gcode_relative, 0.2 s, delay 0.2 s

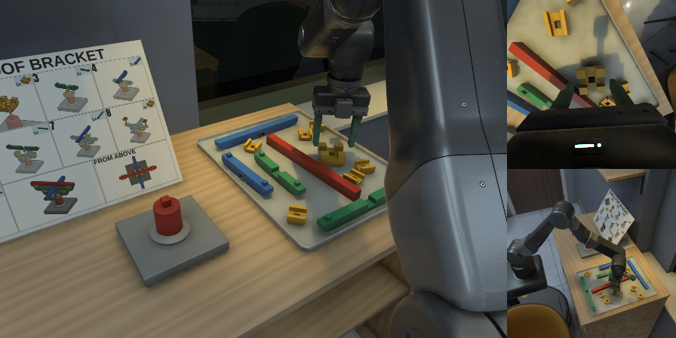R 556 -337 62, 0 1 -100, -56 -83 -1, 68. Base. Camera 49 217 488, 68 -46 -57, -55 -84 2

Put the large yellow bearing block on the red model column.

G91 G1 X1.0 Y0.5 Z-12.7
